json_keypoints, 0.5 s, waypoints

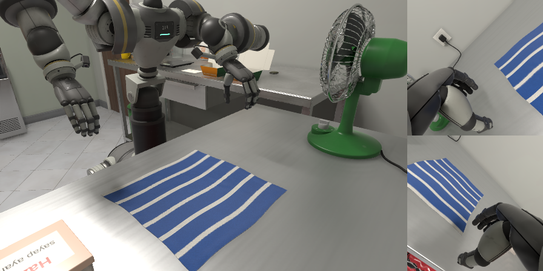R 433 -444 994, 0 0 -100, 100 -1 0, 54, tips 13 6 105, 18 72 106, 3 73 105, -10 73 102, -23 77 91. L 615 -103 1007, 0 0 -100, -100 0 0, 54, tips 13 -6 105, 18 -72 106, 3 -73 105, -10 -73 102, -23 -77 91. Camera 1020 -676 1227, -62 66 -42, 73 68 -1
{"right": {"points": [433.1, -444.0, 1113.6, 395.8, -443.7, 993.7, 470.0, -444.1, 993.5], "thumb": [12.7, 5.8, 104.5], "index": [17.6, 72.4, 105.5], "middle": [3.4, 72.8, 105.3], "ring": [-10.5, 73.0, 102.2], "little": [-23.1, 77.5, 90.8]}, "left": {"points": [614.2, -102.8, 1126.7, 577.7, -102.7, 1006.5, 651.8, -103.1, 1006.9], "thumb": [12.8, -5.8, 104.6], "index": [17.6, -72.4, 105.5], "middle": [3.4, -72.8, 105.3], "ring": [-10.4, -72.9, 102.2], "little": [-23.5, -77.0, 90.9]}}

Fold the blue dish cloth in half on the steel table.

{"right": {"points": [539.8, -444.0, 1080.6, 510.3, -443.5, 960.3, 571.9, -444.5, 960.9], "thumb": [12.1, 10.9, 104.6], "index": [17.6, 67.7, 105.1], "middle": [3.4, 68.1, 104.8], "ring": [-10.4, 68.1, 102.3], "little": [-23.6, 70.1, 92.0]}, "left": {"points": [641.6, -144.8, 1084.9, 612.7, -144.5, 964.4, 674.3, -145.5, 965.4], "thumb": [12.2, -10.5, 103.7], "index": [17.6, -68.0, 105.1], "middle": [3.5, -68.0, 104.8], "ring": [-10.4, -67.9, 102.2], "little": [-23.5, -70.0, 91.9]}}
